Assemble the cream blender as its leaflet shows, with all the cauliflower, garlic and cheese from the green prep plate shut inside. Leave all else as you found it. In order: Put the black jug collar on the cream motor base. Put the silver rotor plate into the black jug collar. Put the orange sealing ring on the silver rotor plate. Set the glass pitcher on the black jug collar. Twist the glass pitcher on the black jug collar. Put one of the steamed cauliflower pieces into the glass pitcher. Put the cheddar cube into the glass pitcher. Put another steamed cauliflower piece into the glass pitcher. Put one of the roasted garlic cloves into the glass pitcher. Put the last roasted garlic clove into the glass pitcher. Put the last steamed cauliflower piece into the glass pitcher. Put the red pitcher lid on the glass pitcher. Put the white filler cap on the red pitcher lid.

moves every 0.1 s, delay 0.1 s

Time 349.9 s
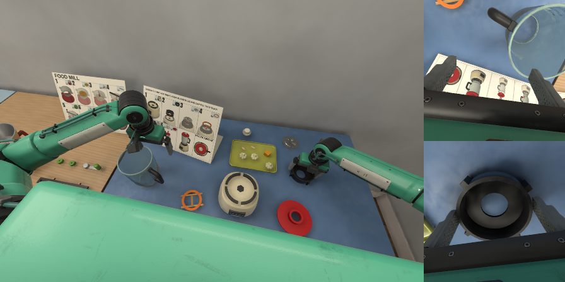C554 R611688339500600500594500465110e647595262 L447633336500600500402500519110e363597300 E512554

R500499499500500500460
R500499499500500500460
R500499499500500500460
R500499499500500500490
R499499499500500500490
R499499499501500500490
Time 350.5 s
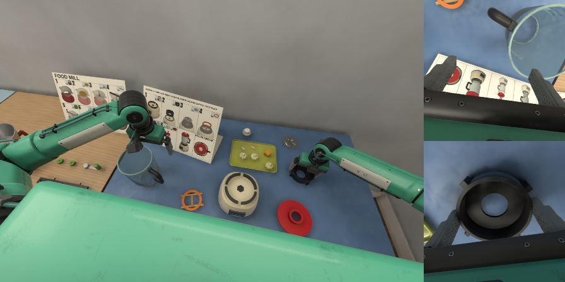C554 R611688339500600500594500465104e647595262 L447633336500600500402500519110e363597300 E512554

hold
hold
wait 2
R500494500
R499487500
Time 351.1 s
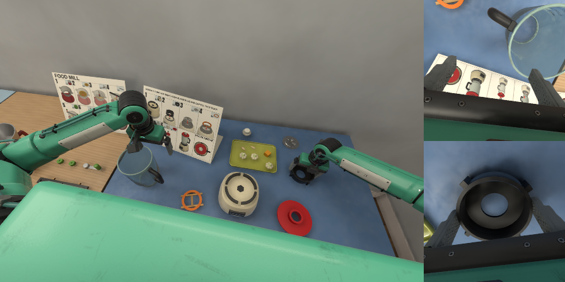C554 R611687339500600501594500465104e647595261 L447633336500600500402500519110e363597300 E512554

R498479499
R496473498
R495466497499502500500
R492461496499503500500
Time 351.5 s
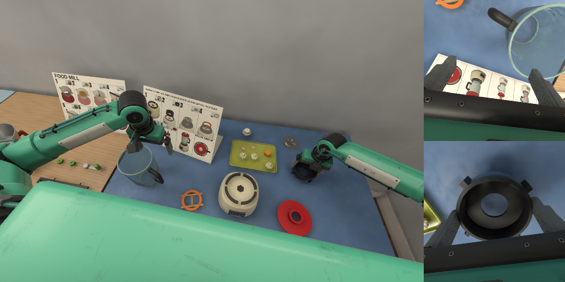C554 R609674339500600500593500463104e650591260 L447633336500600500402500519110e363597300 E512554

R486459494500504500500
R479460492500505500500
R472464488499505500500
R466470486499505500500
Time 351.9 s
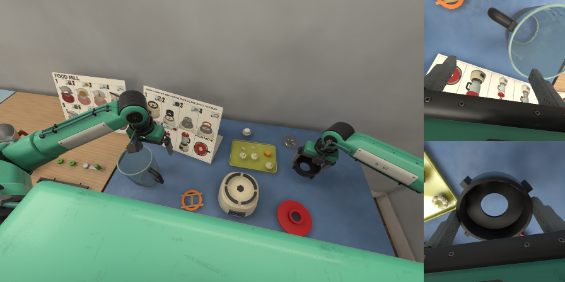C554 R601660336500600500590500457104e652586260 L447633336500600500402500519110e363597300 E512554

R460477486500505500500
R457482486500505500500
R457485485500505500500
R457485484500505500500e490504519
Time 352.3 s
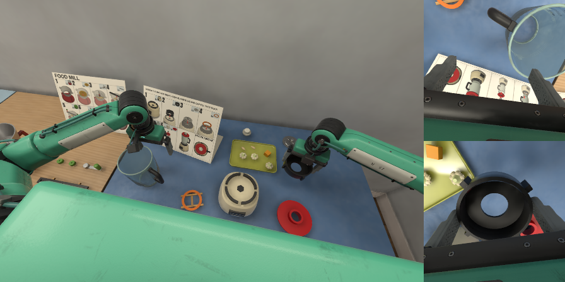C554 R581651329501600501586500450104e649587264 L447633336500600500402500519110e363597300 E512554

R457485485500505501500
R457484485499505501500
R456486484499505500500
R455489484500505500500
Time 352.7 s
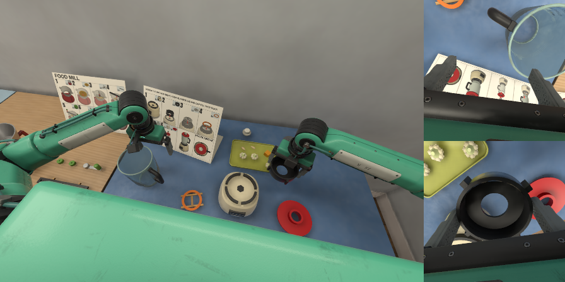C554 R565646323500600500583500444104e644590274 L447633336500600500402500519110e363597300 E512554

R453493483500505500500
R453496482500505500500
R454498482500505500500
R456500483500505501500
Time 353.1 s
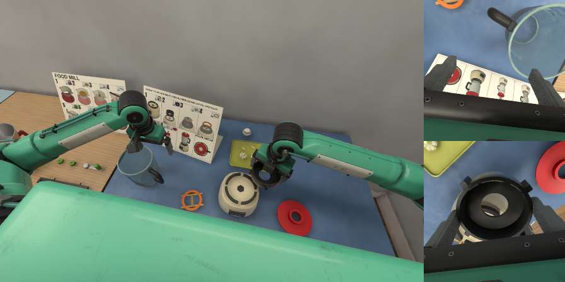C554 R545644316501600500578499438104e632597285 L447633336500600500402500519110e363597300 E512554

R461501485500504501500
R466504487
R475509489500501500500
R483514492
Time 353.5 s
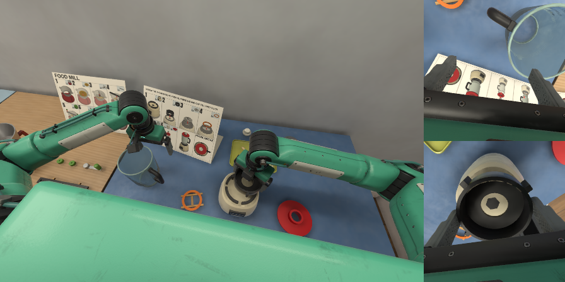C554 R530647311501600500575499434104e621603292 L447633336500600500402500519110e363597300 E512554

R491514495
R496512496
R499506498
R500502498
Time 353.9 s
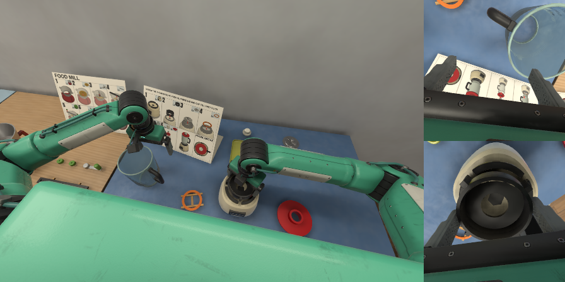C554 R528652310500600500576500434104e618606292 L447633336500600500402500519110e363597300 E512554

hold
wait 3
R502499499
hold
hold
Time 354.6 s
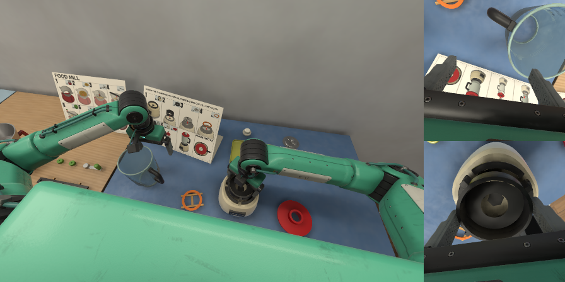C554 R528652310500600500576500435104e619606292 L447633336500600500402500519110e363597300 E512554

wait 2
R501500499
R501501498
R501501498
R501501498
R501502498
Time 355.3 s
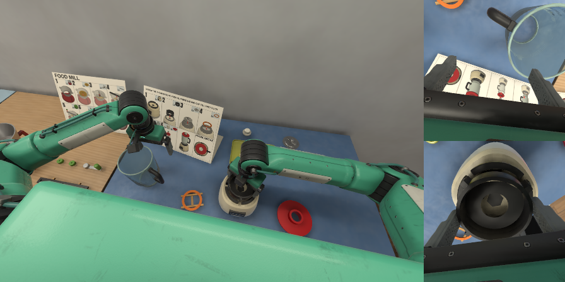C554 R528652309500600500576500435104e619606292 L447633336500600500402500519110e363597300 E512554

R501503498500499501500
R501503498
R501504498
R501504498
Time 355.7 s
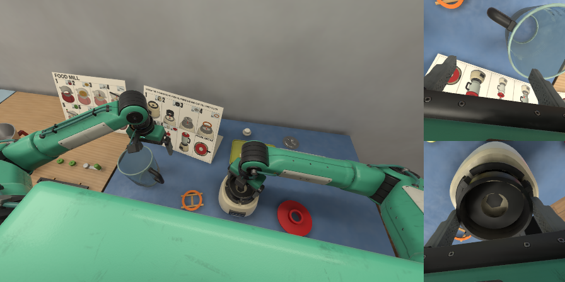C554 R529654309500600500576500435104e620607291 L447633336500600500402500519110e363597300 E512554

R500503499
R500503498
R500504498
R500504498
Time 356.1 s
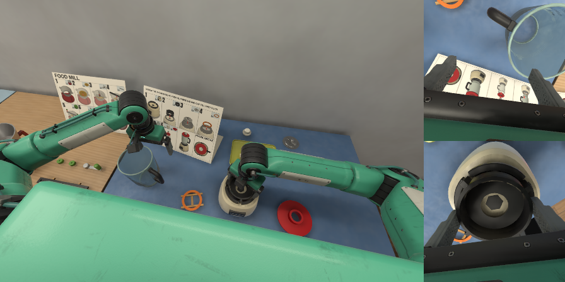C554 R529656309500600500576500435104e619607290 L447633336500600500402500519110e363597300 E512554

R500503498500500500500
R500502498
R500502498
R500499499500500500500
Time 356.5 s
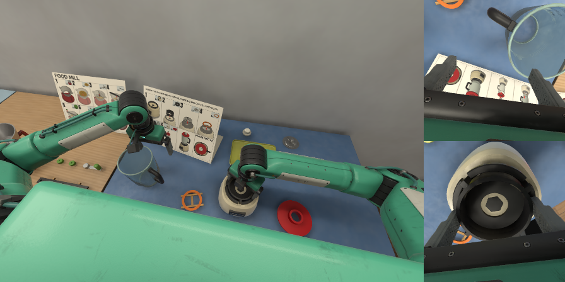C554 R529657309500600500576500435104e619608290 L447633336500600500402500519110e363597300 E512554

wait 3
R501499498
hold
hold
R500501498
R500503498
R500504498
hold
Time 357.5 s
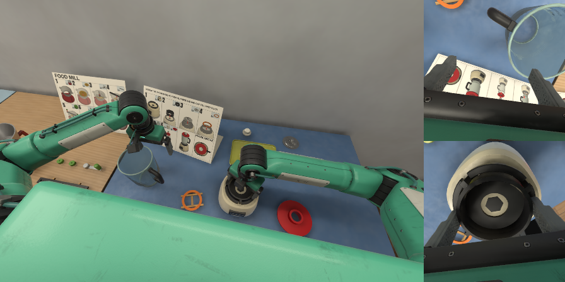C554 R529657309500600500576500435104e619608290 L447633336500600500402500519110e363597300 E512554

hold
R500503498
R500502498500500501514
hold
R500500499500500500500
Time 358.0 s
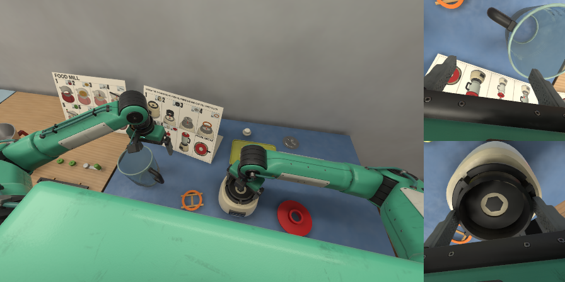C554 R529657309500600500576500435110e620608290 L447633336500600500402500519110e363597300 E512554

hold
hold
hold
R501494498
R501487498
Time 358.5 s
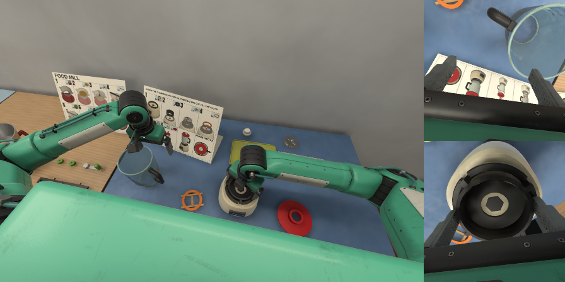C554 R528657309500600500576500435110e619608290 L447633336500600500402500519110e363597300 E512554

R502480500
R503474502
R510472509
R518475516
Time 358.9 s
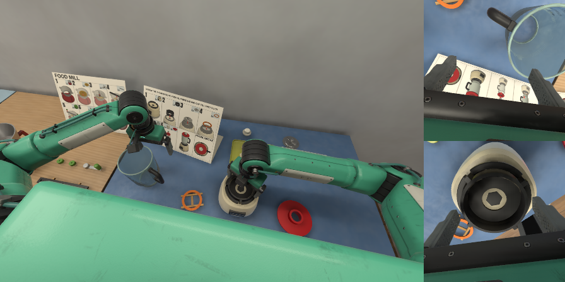C554 R530647311500600500576500435110e621603293 L447633336500600500402500519110e363597300 E512554

R528486524500498500500
R535497529500497500460
R538502532500496500460
R537501533500495500460
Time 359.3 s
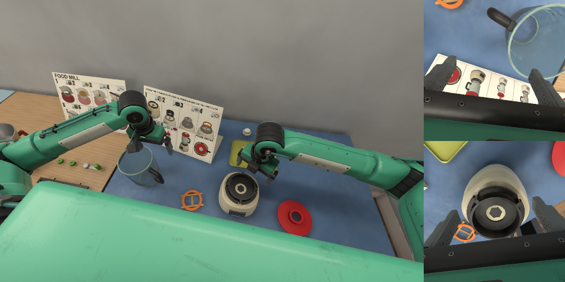C554 R543644323500600500579500438079e630596289 L447633336500600500402500519110e363597300 E512554

R536502533500495500465
R536505532500495500500
R535506531501495500500
R536507532501495500500
